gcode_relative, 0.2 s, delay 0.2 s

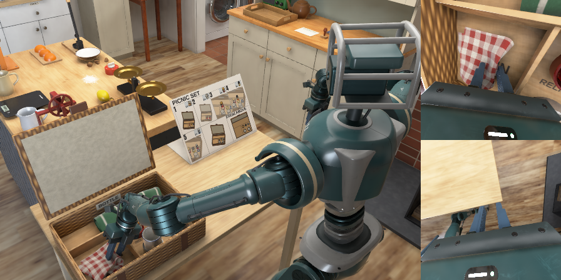R 364 -318 233, 9 1 -100, 1 -100 -1, 24. L 417 582 33, 0 47 -88, 2 -88 -47, 27. Base. Camera -393 827 1102, 63 -50 -60, -62 -78 1

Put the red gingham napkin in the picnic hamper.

T2 G91 G1 X0.0 Y-5.5 Z5.7 A-1.7 B0.1 C0.0 S30.3
